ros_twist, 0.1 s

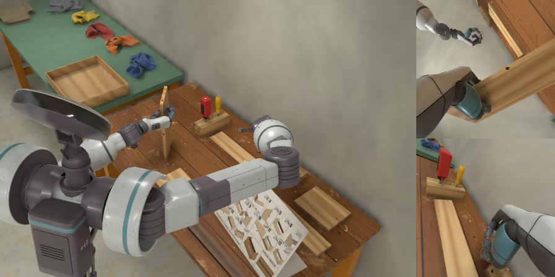R 898 -375 143, 8 0 -100, 99 10 8, 0, tips 24 45 133, 27 69 135, 9 55 82. L 857 88 275, 98 20 -3, -20 98 -1, 8, tips 21 -44 153, 29 -72 154, 6 -73 154. Base. Camera -617 -596 1500, 72 23 -66, 29 -96 -1

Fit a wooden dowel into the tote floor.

right_twist: {linear: {x: 0.004, y: 0.196, z: 0.125}, angular: {x: 0.00, y: 0.03, z: -0.14}}
right_gripper: {position: 0.000}
right_thumb: {thumb_x: 0.000, thumb_y: 0.000, thumb_z: 0.000}
right_index: {index_x: 0.000, index_y: 0.000, index_z: 0.000}
right_middle: {middle_x: 0.000, middle_y: 0.000, middle_z: 0.000}
left_twist: {linear: {x: 0.000, y: 0.000, z: 0.000}, angular: {x: 0.00, y: 0.00, z: 0.00}}
left_gripper: {position: 0.000}
left_thumb: {thumb_x: 0.000, thumb_y: 0.000, thumb_z: 0.000}
left_index: {index_x: 0.000, index_y: 0.000, index_z: 0.000}
left_middle: {middle_x: 0.000, middle_y: 0.000, middle_z: 0.000}
cmd_vel: {linear: {x: 0.000, y: 0.000}, angular: {z: 0.00}}
